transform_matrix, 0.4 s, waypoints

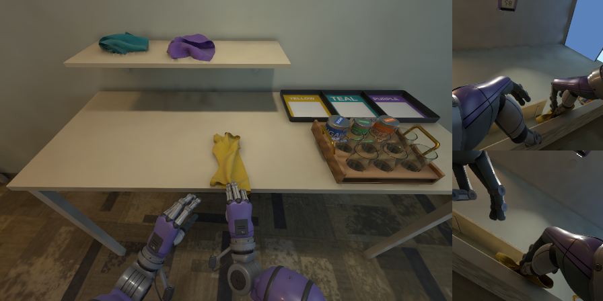R 482 -15 818, 98 8 -16, 16 1 99, 0, tips 15 40 126, 23 49 125, 7 50 127, -10 43 56. L 419 90 806, 80 -57 -19, -16 11 -98, 64, tips 15 -7 125, 24 -86 126, 7 -86 125, -10 -40 66. Base. Head 0 46. Camera 173 0 1295, 70 0 -72, 0 -100 0
right matrix: -0.083 0.161 0.983 0.482 0.997 0.011 0.082 -0.015 0.002 0.987 -0.161 0.818; gripper: 0.000; thumb: 0.015 0.040 0.126; index: 0.023 0.049 0.125; middle: 0.007 0.050 0.127; ring: -0.010 0.043 0.056
left matrix: -0.578 -0.159 0.801 0.419 -0.816 0.110 -0.567 0.090 0.002 -0.981 -0.194 0.806; gripper: 0.064; thumb: 0.015 -0.007 0.125; index: 0.024 -0.086 0.126; middle: 0.007 -0.086 0.125; ring: -0.010 -0.040 0.066
base: 0.000 0.000 0.000
head: 0.001 0.799

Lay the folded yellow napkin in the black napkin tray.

right matrix: -0.084 0.118 0.989 0.471 0.996 0.011 0.084 -0.015 -0.001 0.993 -0.119 0.810; thumb: 0.019 0.076 0.109; index: 0.019 0.034 0.118; middle: 0.004 0.032 0.116; ring: -0.010 0.044 0.055
left matrix: -0.578 -0.142 0.804 0.419 -0.816 0.102 -0.568 0.088 -0.001 -0.985 -0.175 0.801; gripper: 0.065; thumb: 0.015 -0.006 0.125; index: 0.024 -0.087 0.126; ring: -0.010 -0.040 0.067
